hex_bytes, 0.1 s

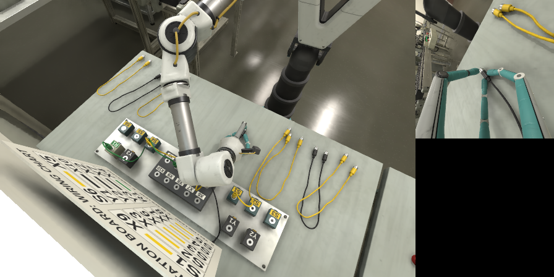R 120 672 366, 37 61 70, -29 79 -54, 20, tips 0 -22 199, 11 6 200, -13 7 200. Base. Camera 688, -2 89 46, 100 2 0

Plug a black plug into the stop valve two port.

800800800800800800E57800800800800800800800800800800800800
